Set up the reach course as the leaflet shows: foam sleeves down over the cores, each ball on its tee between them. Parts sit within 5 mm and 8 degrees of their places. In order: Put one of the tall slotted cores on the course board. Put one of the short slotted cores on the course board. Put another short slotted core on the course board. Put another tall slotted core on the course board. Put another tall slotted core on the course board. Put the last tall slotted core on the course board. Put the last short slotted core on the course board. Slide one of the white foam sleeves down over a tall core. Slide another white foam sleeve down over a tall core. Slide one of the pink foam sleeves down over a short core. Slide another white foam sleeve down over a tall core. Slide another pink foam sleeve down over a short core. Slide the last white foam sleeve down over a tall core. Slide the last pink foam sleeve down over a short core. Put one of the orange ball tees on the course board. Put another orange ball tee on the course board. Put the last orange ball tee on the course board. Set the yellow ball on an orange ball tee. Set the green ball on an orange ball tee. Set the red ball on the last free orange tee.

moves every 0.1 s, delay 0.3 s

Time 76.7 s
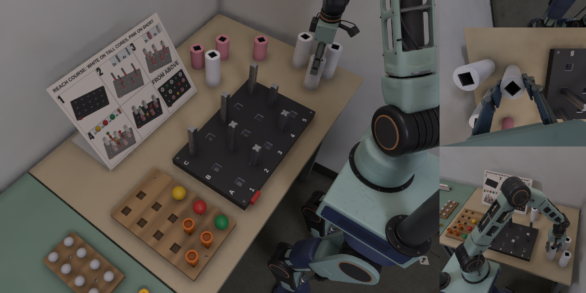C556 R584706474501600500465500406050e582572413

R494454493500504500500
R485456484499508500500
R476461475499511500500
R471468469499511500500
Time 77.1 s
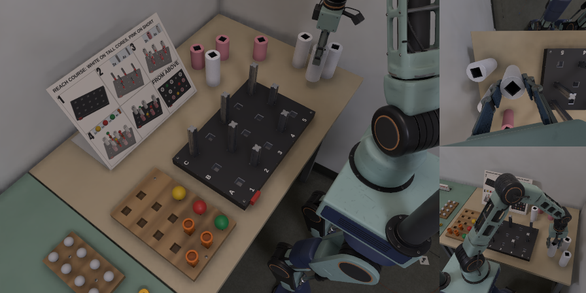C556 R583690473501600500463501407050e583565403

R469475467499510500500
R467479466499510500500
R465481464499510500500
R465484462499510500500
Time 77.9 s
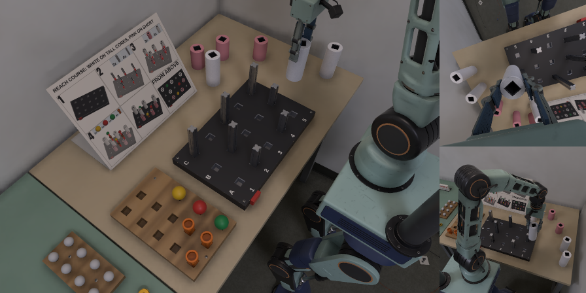C556 R555667444501600500436500424050e584552374

R464491462500510501500
R464492462500510501500
R464493462499509500500
R463494462499510500500
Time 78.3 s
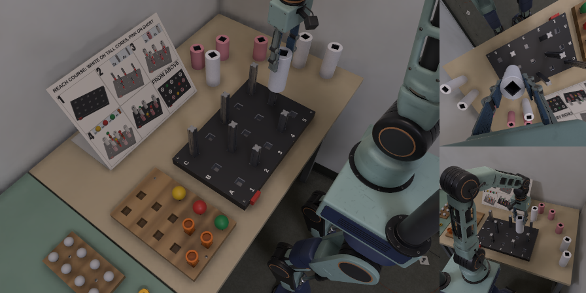C556 R539663427501600500425501434050e586550366

R463495462499510501500
R464497462499510501500
R467499466499509501500
R472501472499507501500
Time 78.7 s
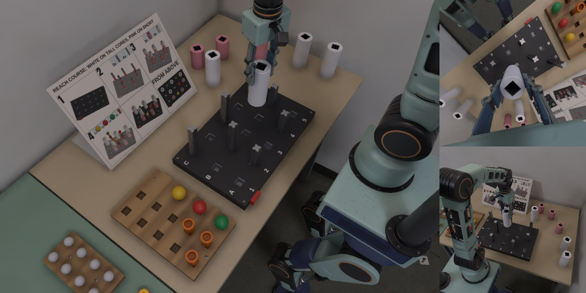C556 R523660410501600500416501446050e585550363

R481505480500505501500
R492510491
R499511498
R500507501499500500500
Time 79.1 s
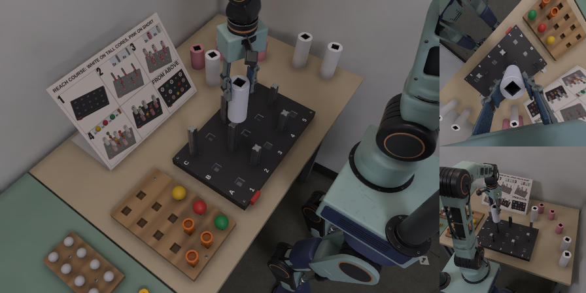C556 R511660398500600500410500456050e581550362

R500503501
hold
hold
hold
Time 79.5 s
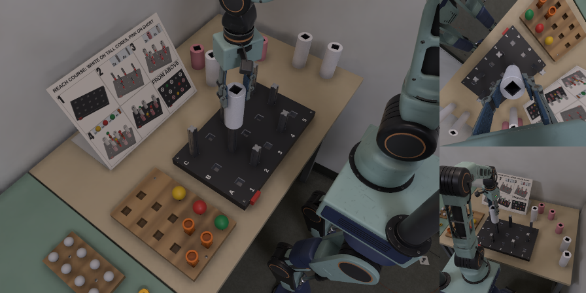C556 R511664397500600499410500457050e579551363

R500502500
R499504500
R499505500501501500500
R500505500
R500505500500500500500
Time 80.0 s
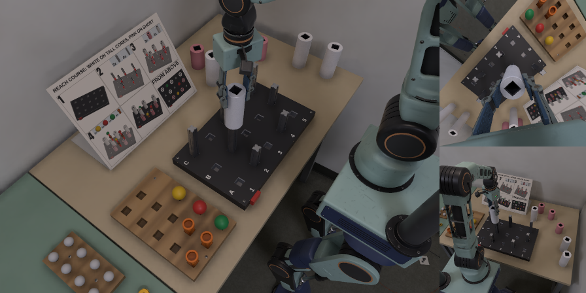C556 R511665397500600499410500457050e579551363

R500505500
R500505500
hold
hold
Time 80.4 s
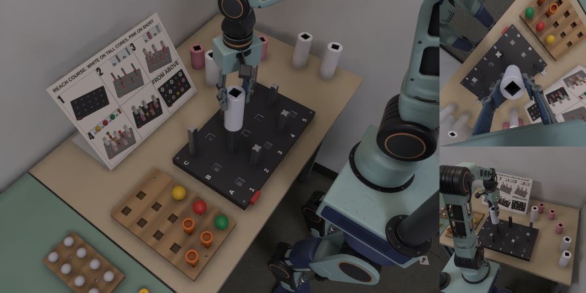C556 R511667397500600500410500457050e578551364

R500507500
R500515500
R500524500
R500531500
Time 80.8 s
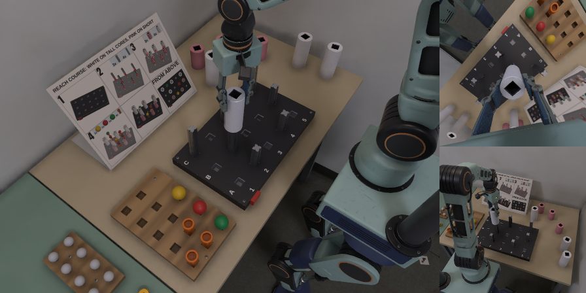C556 R511669397500600500410500457050e577552364

R499536500
R500538500
R500536500
R500533500
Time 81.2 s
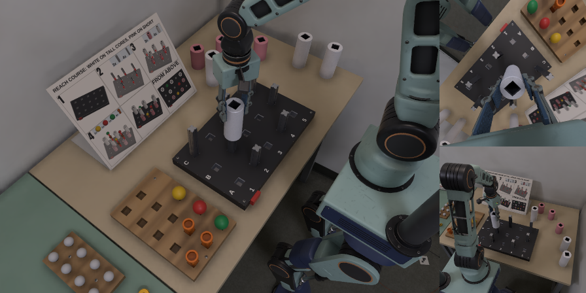C556 R511682397501600499410500457050e569554368

R500525500
R500517500500500500515
R500507500500500500511
hold
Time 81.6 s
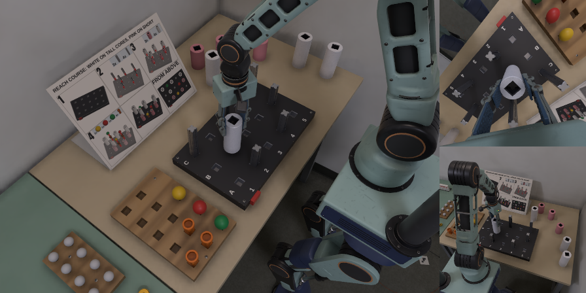C556 R511697397501600499410500457050e560559372

hold
R500498500
R500490500
R500478500
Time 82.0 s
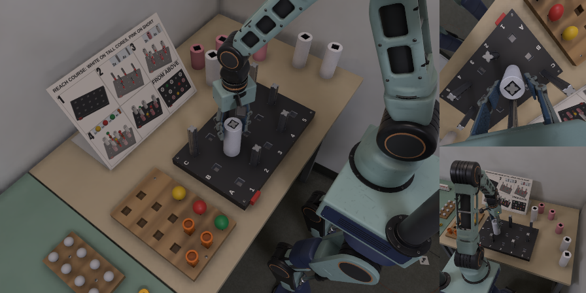C556 R511698397501600499410500457062e559559373

R500463501
R500454504
R497455517500500500500
R494463530
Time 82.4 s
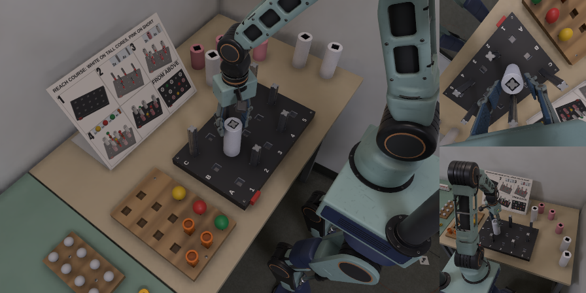C556 R511689397500600500410500457062e565556370

R491474542
R491485548500500500511
R490493552
R490499552
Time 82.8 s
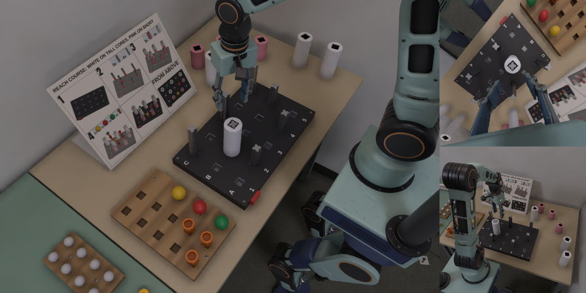C556 R508672409500600500410500457062e571554370

R489503551500501500500
R489505552
R490508551
R491510550
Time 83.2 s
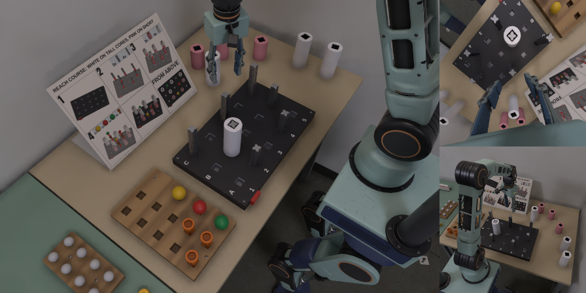C556 R504671432500600499409500458072e562560381

R490512549
R490514549
R490518549
R490520546
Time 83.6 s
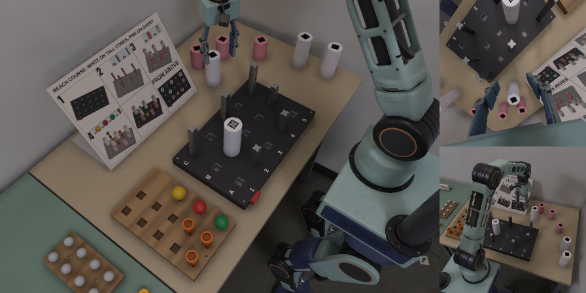C556 R500675454500600499409500458073e554571395

R492523538
R494524529
R496521515
R498516504
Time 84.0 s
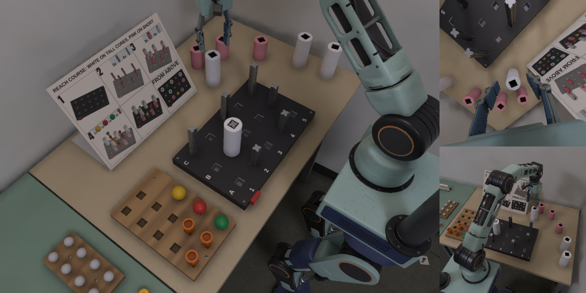C556 R496684474500600498409500458073e548587409

R499509500
hold
R500501500
hold
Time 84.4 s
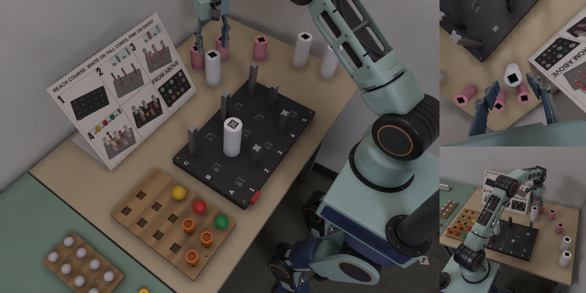C556 R495691478500600499409500458073e546593413

hold
hold
R500507500
R500516501
R500526501
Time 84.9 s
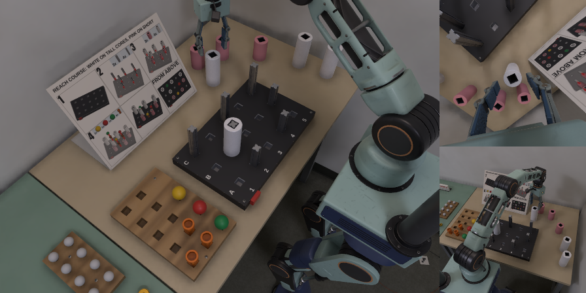C556 R495692478500600499409500458073e546593413

R500530501
R500525500501501500500
R500518500
R500509500
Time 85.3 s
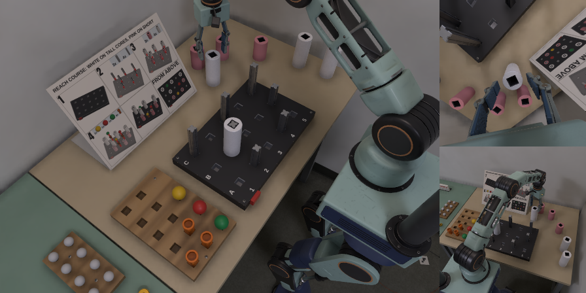C556 R495700478500600499409500458073e545598415

hold
hold
R500500500500499500460
R500500500500499500460
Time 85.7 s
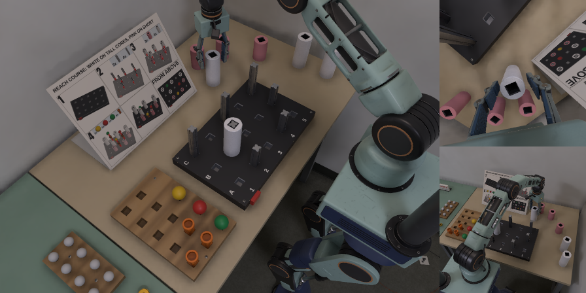C556 R495707478500600500409500459073e544599415

R500500500500500500460
R500500500500501500460
R500500500500500500490
R500500500500500500490
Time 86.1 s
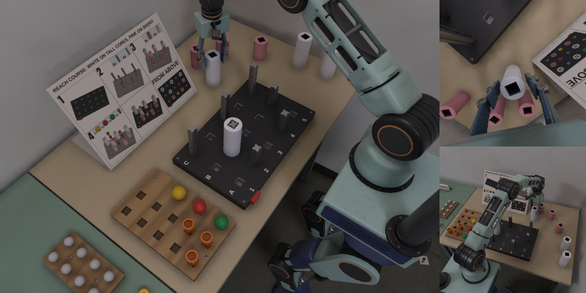C556 R495707478500600500409500458054e544599415

R500498500500500500490
R500490500
R500479499
R500465498
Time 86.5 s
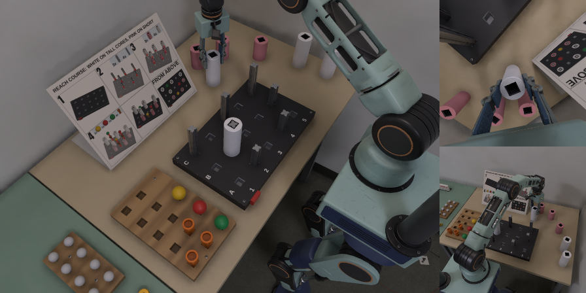C556 R495707478500600500409500459050e544599415

R500456496500499500500
R498454487499497500500
R497458476499495499500
R495464467500494499500
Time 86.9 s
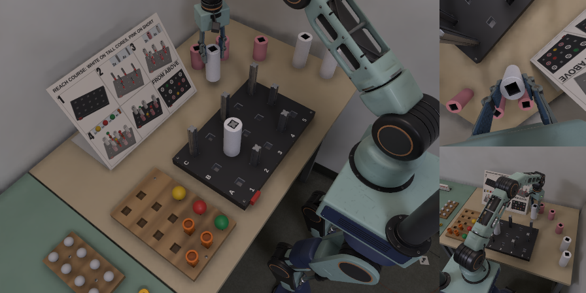C556 R495695478500600500409500458050e546592412

R494469460500494500500
R494474457499495500500
R494478455499495499500
R493482454499495499500
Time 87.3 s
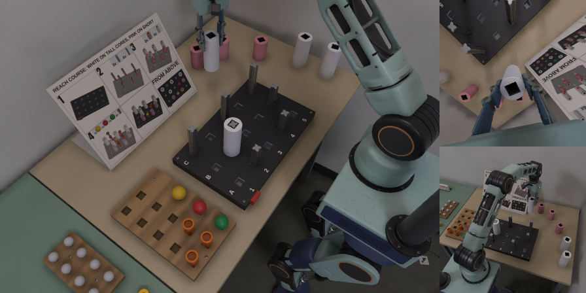C556 R493678467500600500413500451050e549579402

R492483452499495499500
R493485451499495500500
R493487452499495500500
R493489452499495500500
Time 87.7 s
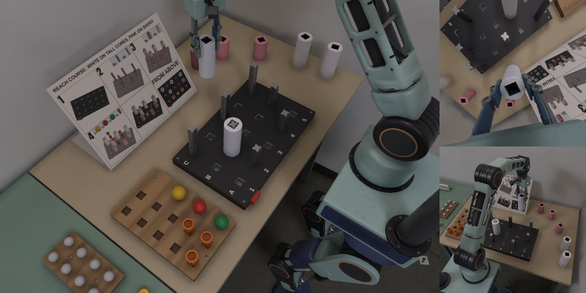C556 R490668446500600500417500445050e553568389

R493490451499495499500
R492492451499495499500
R492493450499495500500
R493495451499495500500
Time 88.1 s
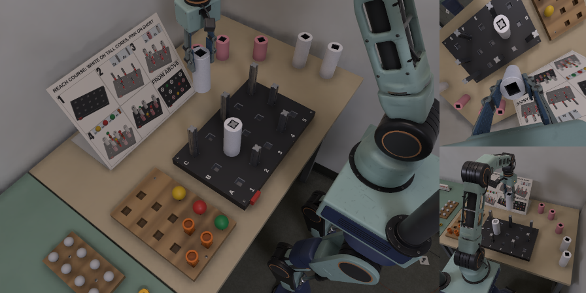C556 R487662425500600500421500438050e557562379

R494496454500495500500
R494500463500496500500
R496504474
R498509487499499500500
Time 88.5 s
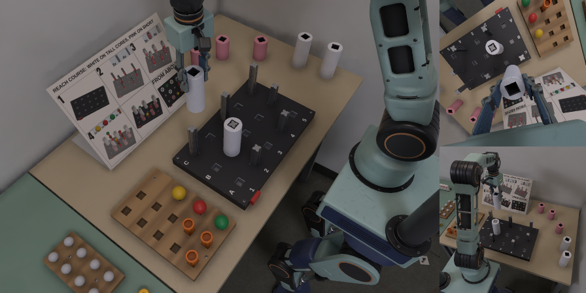C556 R484660403500600500426500432050e560558370

R499511496
R500509500
hold
R500501500
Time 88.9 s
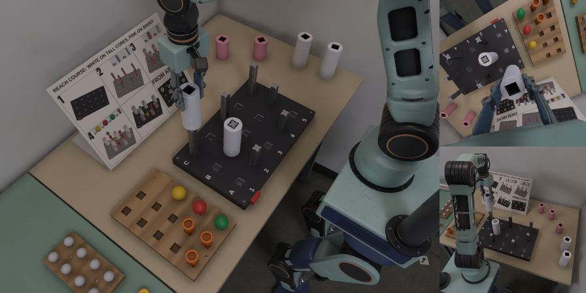C556 R482662393500600500428500430050e559558369

hold
hold
hold
R500501500
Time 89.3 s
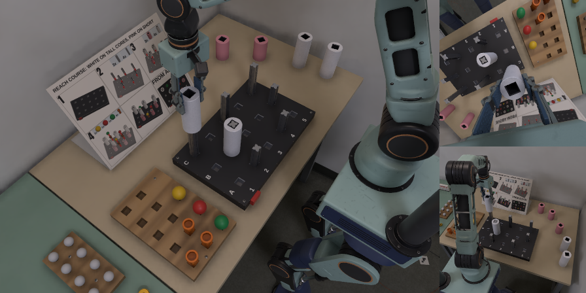C556 R482664393500600499428499430050e559558369

R500502500501499500500
R500504500
R500505500
R500506500
R500506500
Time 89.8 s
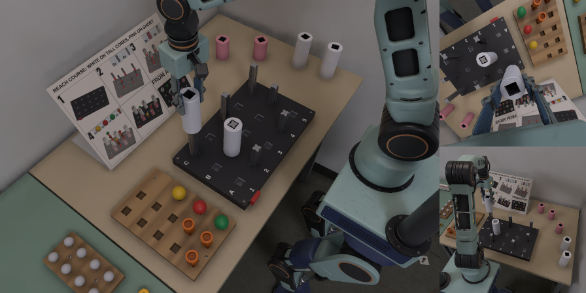C556 R482665393500600500429500429050e559559369

R500505500
R500504500
hold
hold
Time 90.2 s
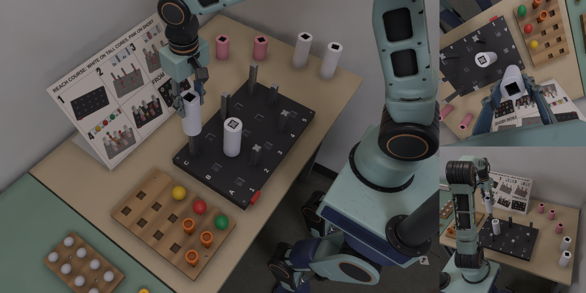C556 R482667393500600500429500430050e558559369

hold
R500507500
R500515500
R500524500
R500531500
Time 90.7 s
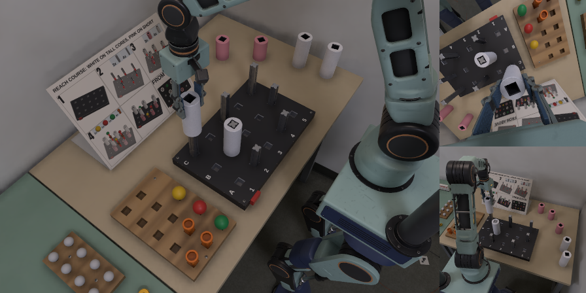C556 R482668393500600500429500430050e557559369

R500536500
R500538500
R500537500
R500533500
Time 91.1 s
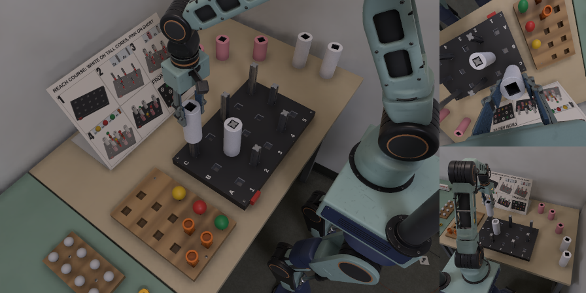C556 R482680393500600500429500430050e552563371

R500525500
R500516500500500500514
R500508500500500500512
hold
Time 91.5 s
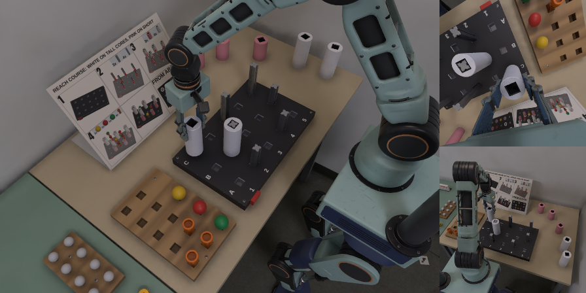C556 R482696393500600500429500430050e545568374

R500500500
R500498500
R500489500
R500477500
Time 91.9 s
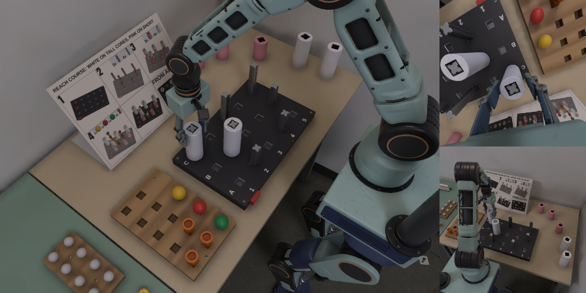C556 R482699393500600500429500430062e544569374

R501464501
R503456505
R509459518
R515469532500501500500
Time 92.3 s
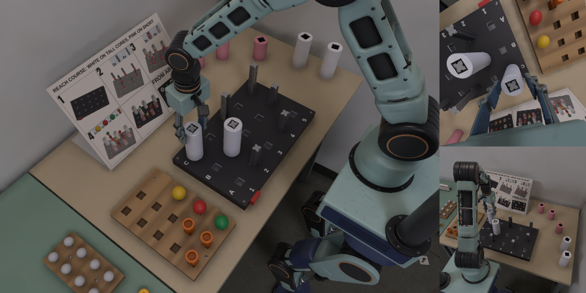C556 R482692393500600500429500430062e549565372

R519481541
R522489546500501500500
R523495549500501499500
R523498549500501499510
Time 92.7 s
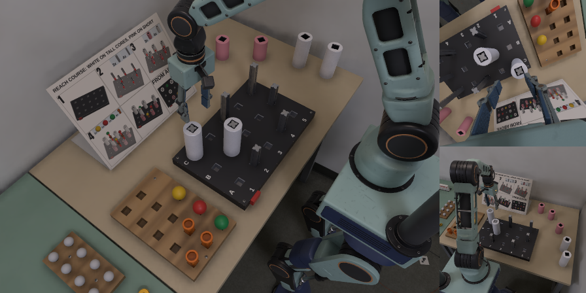C556 R487676403499600500428500430062e558560374

R523502548500501500500
R524504549500501500500
R524506549
R523507548500501499500
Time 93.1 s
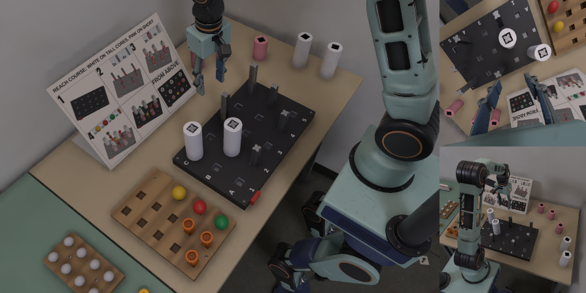C556 R497673424500600500428500431067e561561381

R523508547501502500500
R522508548
R522509547501501500500
R523511548
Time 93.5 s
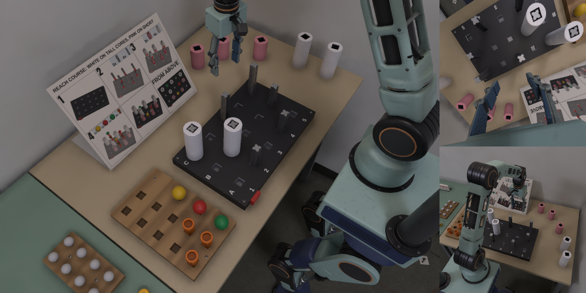C556 R507676446500600499427500432072e561565391

R523512548500501500500
R523512547
R522513547501501500500
R522514547501502500500
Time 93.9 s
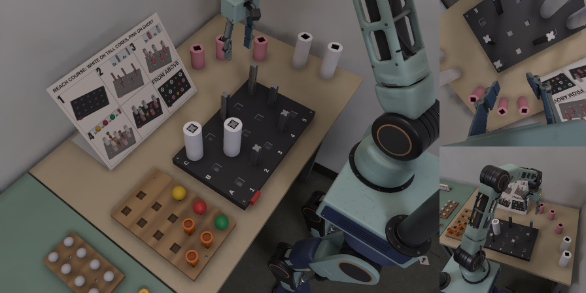C556 R518681467500600499426500433072e562572404

R522515546
R522516546
R521518545501501500500
R520519543
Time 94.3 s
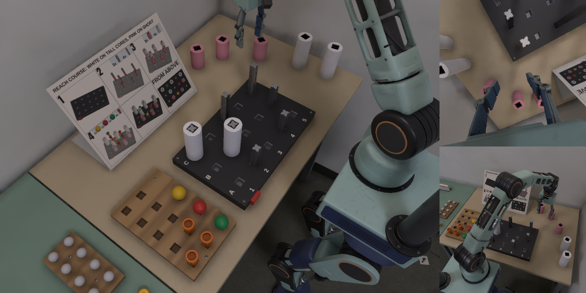C556 R528687488500600499424499435072e563584417

R517521536501501500500
R513521527
R506519515
R502515505
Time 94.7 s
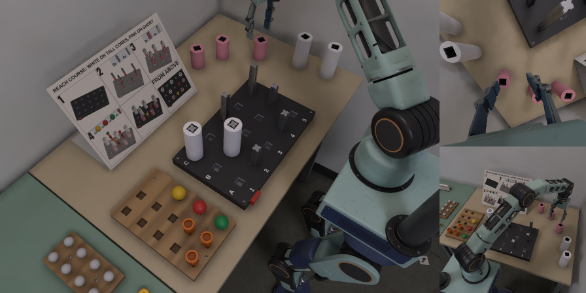C556 R537695507500600499423499436072e566601430

R500509500
R500505500
hold
hold
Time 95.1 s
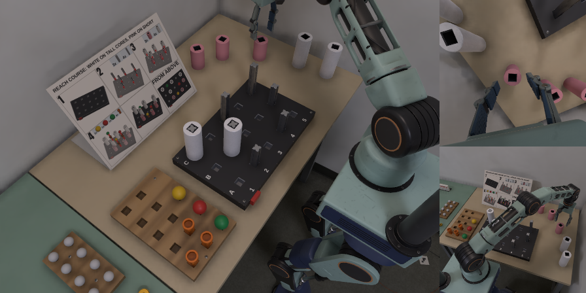C556 R540702513500600499423499436072e567607433

hold
R499507500
R499516501
R500524501
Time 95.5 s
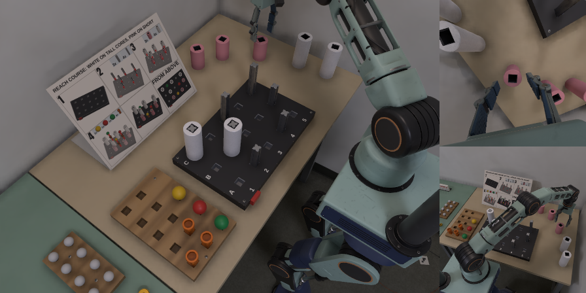C556 R540703513500600500423500436072e567608433

R500527500
R500525500
R500518500
R500509500
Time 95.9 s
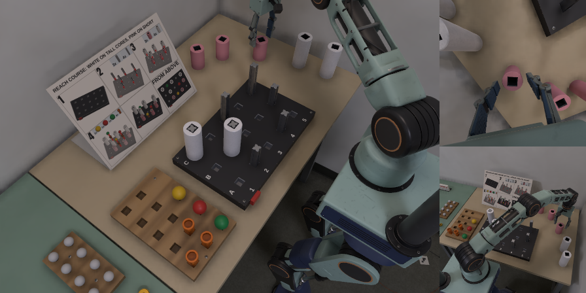C556 R539712513500600499423500436072e566613435

hold
hold
R500500500500500500460
R500500500500500500460
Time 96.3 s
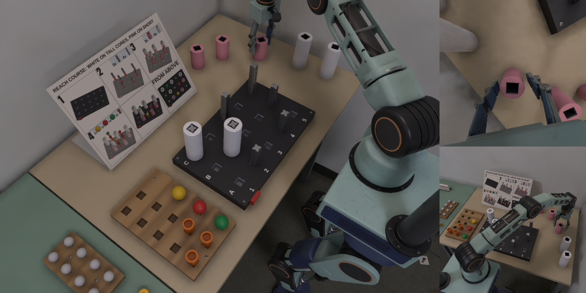C556 R539717513500600500423500436072e566615435

R500500500500500500460
R500500500500500500460
R500500500500500500460
R500500500500500500490
R500498500500500500490
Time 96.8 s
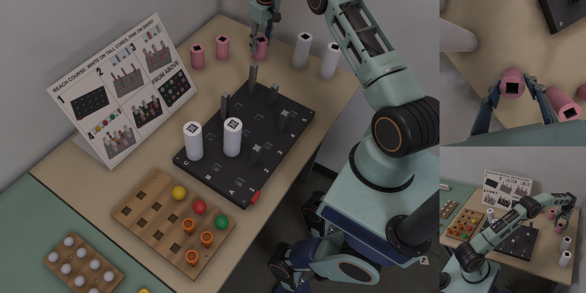C556 R539717513500600500423500436051e566615435

R500489500500500500490
R501477500
R501463498
R501453493500498500500
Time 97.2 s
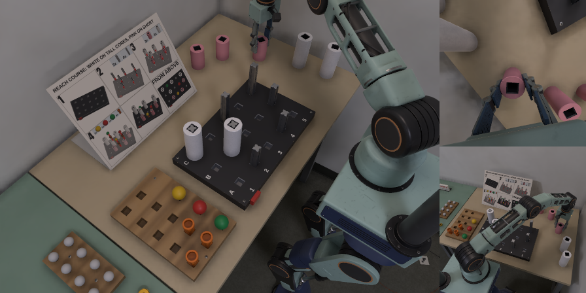C556 R539717513500600500423500436050e566614435

R502454481499494500500
R504461468499492500500
R506470459499491499500
R506476453499491499500
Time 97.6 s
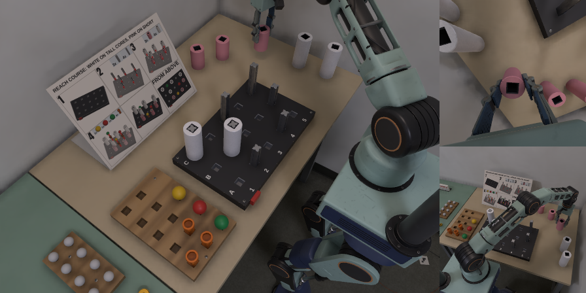C556 R540699511500600500425500434050e568600430

R506481450499491500500
R506485448499492500500
R507489447499492499500
R507491448499492499500
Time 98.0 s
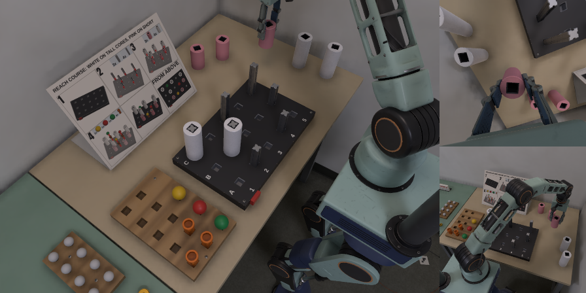C556 R542687492500600500434500425050e571577415

R506493448498491500500
R506494448498491500500
R506496448499492499500
R507498447499492499500
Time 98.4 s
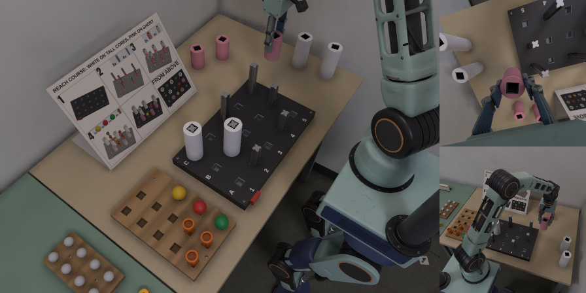C556 R545682469500600501444501417050e576563399

R507499448499492500500
R506500448499492500500
R506501448499492500500
R506503451499492500500
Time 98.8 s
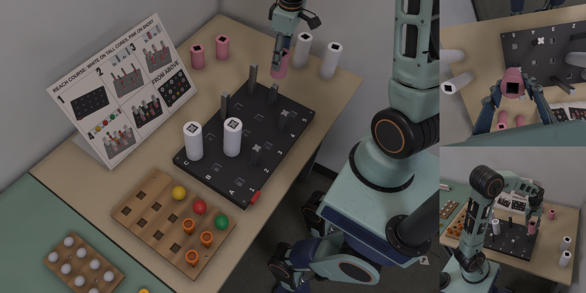C556 R548680445500600501456501410050e582555383

R505505459498493499500
R504508471498495499500
R501511485499498500500
R500512496
